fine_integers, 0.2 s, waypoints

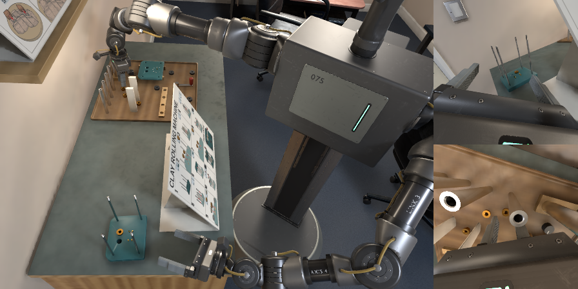R 136 -855 56, 6 -3 -100, -45 -89 0, 31. L 600 -182 121, 29 -96 0, -83 -25 -50, 110. Base. Camera 808 41 920, -56 -31 -77, -56 83 7
13595,-85508,5635,30445,-7172,1016,3121,60006,-18246,12098,11852,-14985,17814,11000,0,0,0

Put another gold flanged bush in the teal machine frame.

13616,-85504,3650,30424,-7161,1020,3121,60024,-18236,12089,11847,-14978,17816,11000,-3,0,-3
